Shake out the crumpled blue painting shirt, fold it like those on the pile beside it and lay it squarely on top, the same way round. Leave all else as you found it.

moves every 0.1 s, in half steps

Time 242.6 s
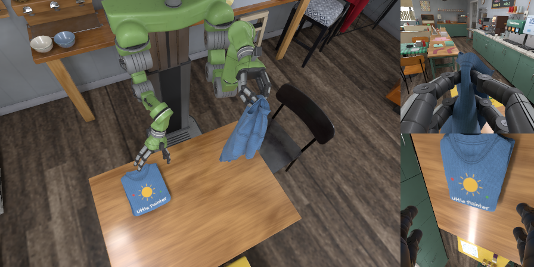C559 R461747348481582446579546541126t518426647i518574647m482574647r482426647e443734442 L552639357514521403401500485000t519508648i518492648m482492648r482508648e541702427

R507398414446488511500e509502480
R512386418443488510500
R519372423438488509500e511506479
R526358431434486507500e511498479
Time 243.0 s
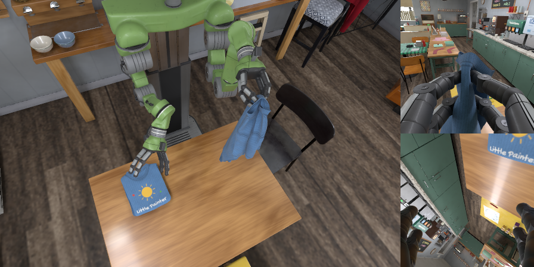C559 R463722329481552417571566525126t518426647i518574647m482574647r482426647e446734436 L552639357514521403401500485000t519508648i518492648m482492648r482508648e541702427

R533344443433486505500e514502477 Le503500501
R537334457430484504500
R539332472430482507500e513502476
R538336482431484509500e512498477
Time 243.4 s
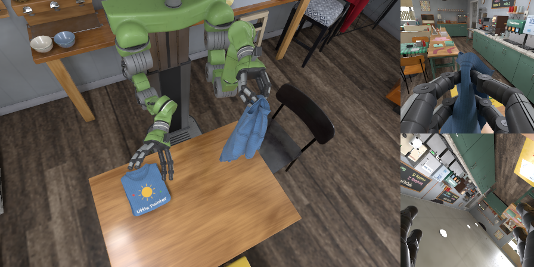C559 R471687318490507401567574498126t518426647i518574647m482574647r482426647e449734430 L552639357514521403401500485000t519508648i518492648m482492648r482508648e541702427

R536344490431486513500e515500470 Le501500502
R533358497434486518500
R533370504435488524500
R537382511437490528500e509496464
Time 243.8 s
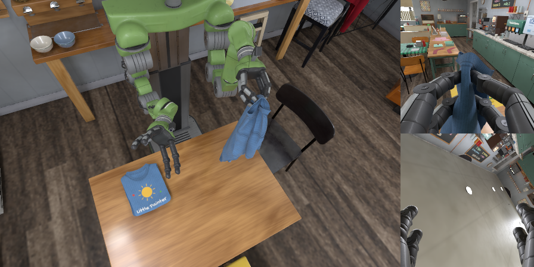C559 R478658316499465406560575472126t518426647i518574647m482574647r482426647e453733423 L552639357514521403401500485000t519508648i518492648m482492648r482508648e541702427

R542392519438490530500e506490464
R550404529441488530500
R556416539441486533500
R559430544442486535500
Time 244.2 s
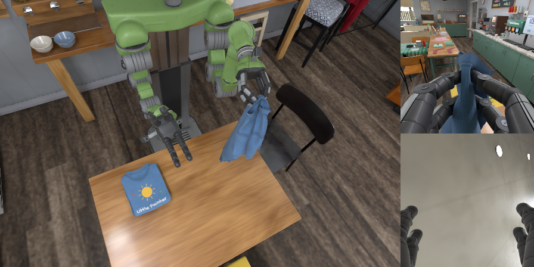C559 R490632322520427434546566441126t518426647i518574647m482574647r482426647e455731415 L552639357514521403401500485000t519508648i518492648m482492648r482508648e541702428

R560446546445486537500
R562458549448486538500
R560474550451486539500
R559490549452488540500
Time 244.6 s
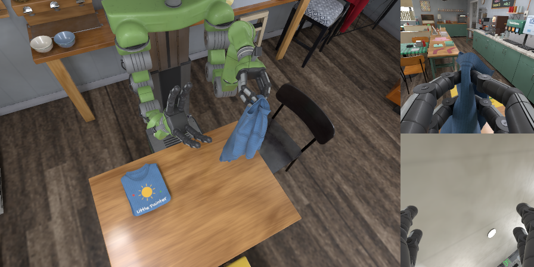C559 R504623333546417468537551422126t518426647i518574647m482574647r482426647e456727406 L552639357514521403401500485000t519508648i518492648m482492648r482508648e541702428

R555504546455488541500
R552516541457488542500
R547526535460490542500
R540536528463490543500
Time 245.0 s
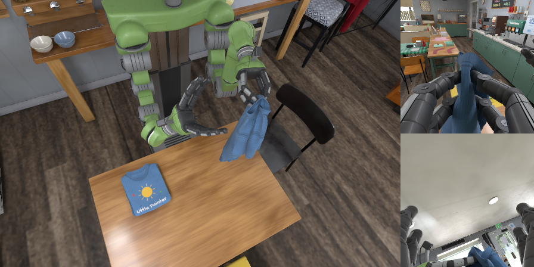C559 R516626342570429497530534411126t518426647i518574647m482574647r482426647e456723399 L552639357514521403401500485000t519508648i518492648m482492648r482508648e541702428

R532542523465492542500
R527546519466494541500
R521550511470494539500
R515552505471496538500
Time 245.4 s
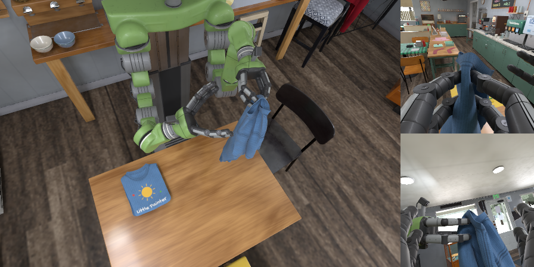C559 R523637346587454515527519406126t518426647i518574647m482574647r482426647e455719392 L552639357514521403401500485000t519508648i518492648m482492648r482508648e541702428

R507550500473498537500
R503548498477498535500
R500546496480498533500
R496544493481500530500
